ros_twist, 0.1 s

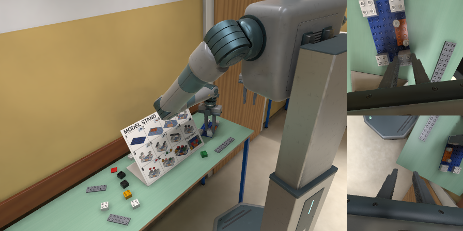R 362 -201 208, 0 0 -100, 83 56 0, 39. L 457 5 47, -1 1 -100, -83 -56 0, 30. Base. Camera -449 701 853, 76 -39 -52, -49 -87 -8

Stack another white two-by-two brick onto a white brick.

right_twist: {linear: {x: 0.000, y: 0.000, z: 0.000}, angular: {x: 0.00, y: 0.00, z: 0.00}}
right_gripper: {position: 0.039}
left_twist: {linear: {x: 0.002, y: 0.009, z: 0.001}, angular: {x: 0.00, y: 0.00, z: 0.00}}
left_gripper: {position: 0.045}
cmd_vel: {linear: {x: 0.000, y: 0.000}, angular: {z: 0.00}}
